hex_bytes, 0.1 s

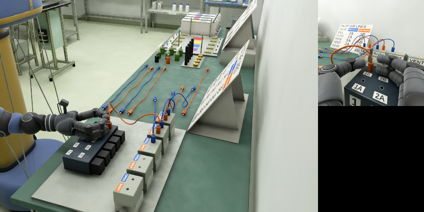R -164 537 832, 100 -1 4, 4 -4 -100, 25, tips 0 -24 159, 15 23 160, -15 24 161. Camera 622, 1 49 87, 100 -2 0

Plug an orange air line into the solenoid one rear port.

83B8037558007EB7FDD6F8008008008008008008007F17F3
